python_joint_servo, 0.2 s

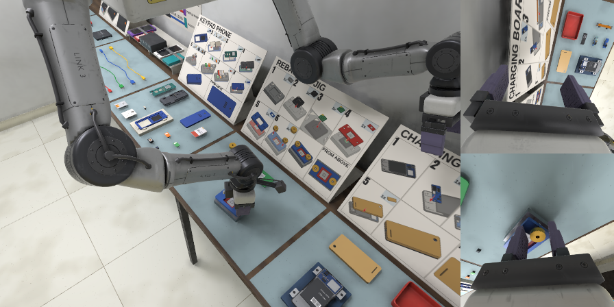R joints 42 19 -101 85 43 -65 24, 345 -48 49, 0 0 -100, 85 -53 1, 38. L joints 31 6 -1 90 6 -99 0, 617 274 329, 38 0 -93, 0 -100 0, 94. Torso joints 598. Base. Camera 683 -358 747, -54 43 -73, 62 79 0
right.servo_j([0.738, 0.332, -1.758, 1.482, 0.742, -1.136, 0.416])
right.gripper.move(0.038)
left.servo_j([0.533, 0.104, -0.009, 1.577, 0.103, -1.723, 0.007])
left.gripper.move(0.094)
torso.move(0.598)
base.move(0.000, 0.000, 0.000)

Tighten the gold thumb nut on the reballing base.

right.servo_j([0.757, 0.328, -1.789, 1.483, 0.755, -1.122, 0.303])
